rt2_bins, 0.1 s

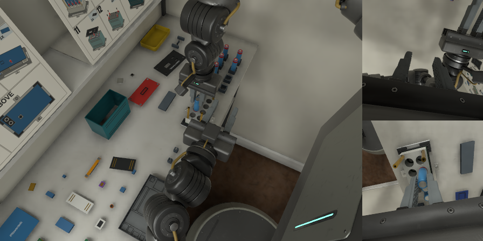R 439 -209 945, 0 0 -100, 99 13 0, 17. L 331 -142 1070, 13 -99 -1, 99 13 0, 40. Base. Camera 239 205 1585, 27 -43 -86, -83 -56 2

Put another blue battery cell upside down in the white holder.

0 129 128 126 128 128 128 234 128 128 128 128 128 128 162 128 128 128
